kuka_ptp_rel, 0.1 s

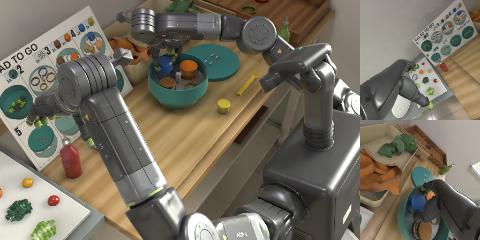R joints 136 -6 -123 42 -73 115 -57, 623 -99 122, 0 1 -100, -3 -100 -1, 44, tips 15 16 124, 24 75 126, 6 75 125, -10 42 56, -22 42 51. L joints 5 129 46 75 117 -90 14, 471 399 333, 0 0 -100, -100 0 0, 96, tips 15 12 123, 21 -106 124, 4 -106 125, -13 -107 122, -28 -104 102. Torso joints 129. Base. Camera -46 742 962, 41 -57 -71, -80 -60 2

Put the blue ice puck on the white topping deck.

R: PTP_REL {A1 -0.42, A2 0.10, A3 0.34, A4 0.06, A5 -0.40, A6 0.00, A7 0.15}
R: GRIP(29.4)
L: PTP_REL {A1 -0.14, A2 -0.17, A3 -0.10, A4 0.34, A5 -0.08, A6 0.21, A7 0.13}
SET_torso({t1 1.4})
